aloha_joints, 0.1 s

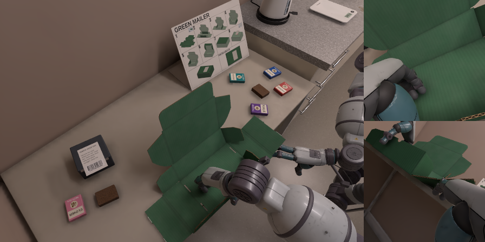R joints 47 7 -113 98 -41 -76 97, 349 299 733, 48 27 -83, 71 43 55, 119, tips 21 -44 130, 30 160 130, 6 160 132. L joints -3 37 26 104 43 -81 -5, 445 606 834, -23 -4 -97, -97 -11 23, 84, tips 22 -5 153, 29 -109 154, 6 -109 154. Torso joints 554. Base. Camera 352 897 1628, 40 -43 -81, -72 -69 0
[-0.051, 0.647, 0.458, 1.809, 0.748, -1.405, -0.085, 0.71, 0.022, -0.005, 0.153, 0.029, -0.109, 0.154, 0.006, -0.109, 0.154, 0.826, 0.116, -1.970, 1.704, -0.708, -1.326, 1.699, 1.00, 0.021, -0.044, 0.130, 0.030, 0.160, 0.130, 0.006, 0.160, 0.132, 0.554, 0.000, 0.000, 0.000]

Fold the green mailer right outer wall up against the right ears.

[-0.030, 0.663, 0.412, 1.767, 0.736, -1.441, -0.079, 0.71, 0.022, -0.006, 0.154, 0.030, -0.111, 0.155, 0.006, -0.109, 0.155, 0.876, 0.126, -1.938, 1.799, -0.590, -1.327, 1.605, 1.00, 0.021, -0.044, 0.130, 0.030, 0.160, 0.131, 0.006, 0.160, 0.132, 0.553, 0.000, 0.000, 0.000]
